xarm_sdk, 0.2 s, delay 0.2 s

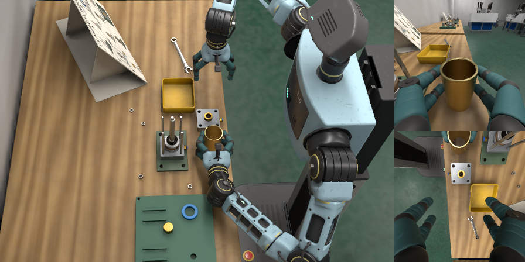R 325 -187 206, 0 0 -100, 100 0 0, 88, tips 19 -52 131, 19 52 131, -19 52 131, -19 -52 131. L 325 -33 63, 0 -97 -24, -100 0 0, 50, tips 19 33 131, 19 -34 132, -19 -34 131, -19 33 131. Base. Camera 497 816 1447, -7 -54 -84, -100 6 5
right.set_servo_cartesian([325.3, -187.4, 205.6, 180.0, 0.0, 90.2])
right.set_gripper_position(668)
right.move_thumb(18.6, -52.1, 130.9)
right.move_index(18.6, 51.9, 131.0)
right.move_middle(-18.6, 52.3, 131.1)
right.move_ring(-18.6, -52.0, 131.2)
left.set_servo_cartesian([325.1, -33.1, 63.5, -180.0, -76.2, -90.2])
left.set_gripper_position(383)
left.move_thumb(18.7, 32.7, 130.7)
left.move_index(18.6, -33.7, 131.5)
left.move_middle(-18.6, -33.7, 131.2)
left.move_ring(-18.6, 33.0, 131.1)
base.move(0.0, 0.0, 0.0)

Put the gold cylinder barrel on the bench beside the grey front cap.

right.set_servo_cartesian([369.7, -139.9, 210.8, 180.0, 0.0, 90.2])
right.set_gripper_position(360)
right.move_thumb(18.6, -30.2, 131.0)
right.move_index(18.6, 31.1, 131.1)
right.move_middle(-18.6, 31.9, 131.2)
right.move_ring(-18.6, -31.8, 131.3)
left.set_servo_cartesian([325.6, -29.3, 63.4, -179.9, -76.2, -90.3])
left.set_gripper_position(479)
left.move_thumb(18.4, 40.8, 130.8)
left.move_index(18.6, -41.9, 131.6)
left.move_middle(-18.6, -41.9, 131.3)
left.move_ring(-18.6, 41.1, 131.0)
base.move(-0.1, -0.1, 0.0)
